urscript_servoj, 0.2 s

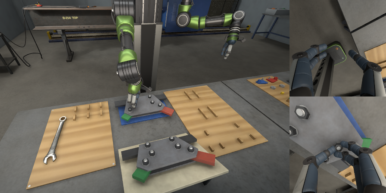R joints 8 33 36 16 -103 28, 566 -268 52, 2 -5 -100, 80 -60 4, 1, tips 0 -13 143, 12 15 146, -12 -4 138. L joints 52 -6 108 40 -97 101, 348 452 165, -1 0 -100, 83 -56 0, 55, tips 0 37 146, 12 -35 146, -12 -36 146. Torso joints 843. Base. Camera 1085 -387 537, -73 25 -63, 29 96 4
servoj([0.1478, 0.5783, 0.6294, 0.2859, -1.8006, 0.4876]) # right
rq_move(252) # right
set_thumb([0.000, -0.013, 0.143]) # right
set_index([0.012, 0.015, 0.146]) # right
set_middle([-0.012, -0.004, 0.138]) # right
servoj([0.9115, -0.0989, 1.8852, 0.7008, -1.7010, 1.7567]) # left
rq_move(144) # left
set_thumb([0.000, 0.037, 0.146]) # left
set_index([0.012, -0.035, 0.146]) # left
set_middle([-0.012, -0.036, 0.146]) # left
set_torso([0.843])
set_base([0.000, 0.000, 0.0000])

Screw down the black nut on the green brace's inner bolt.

servoj([0.2060, 0.4561, 0.8399, 0.5779, -1.6268, 1.0407]) # right
rq_move(255) # right
set_thumb([0.000, 0.002, 0.137]) # right
set_index([0.012, -0.003, 0.138]) # right
set_middle([-0.012, 0.002, 0.141]) # right
servoj([0.9086, -0.0977, 1.8836, 0.6995, -1.6991, 1.7585]) # left
rq_move(143) # left
set_base([0.000, 0.000, -0.0002])
